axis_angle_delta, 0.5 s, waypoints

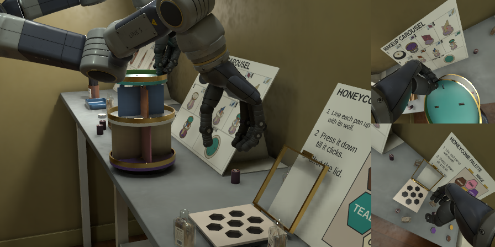R 550 -504 200, -17 -3 -98, 97 15 -17, 40, tips 15 19 124, 21 74 125, 4 74 126, -13 75 122, -28 77 110. L 529 -31 248, -26 -14 -96, -89 -35 29, 0, tips 15 -41 124, 21 -54 126, 5 -54 125, -12 -48 121, -28 -50 109. Base. Camera 317 -1242 431, 21 94 -25, 98 -22 0

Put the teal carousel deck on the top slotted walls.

right position: 0.0 0.0 0.0; gripper: 3.9; thumb: 0.0 0.0 0.0; index: 0.0 0.0 0.0; middle: 0.0 0.0 0.0; ring: 0.0 0.0 0.0; little: 0.0 0.0 0.0
left position: 0.1 0.1 -1.0; rotation: 0.70 0.04 0.71 0.5; thumb: 0.1 -1.7 -0.7; index: -0.1 1.1 -0.5; middle: 0.0 0.5 -0.2; ring: 0.0 0.1 -0.1; little: 0.0 0.0 0.0
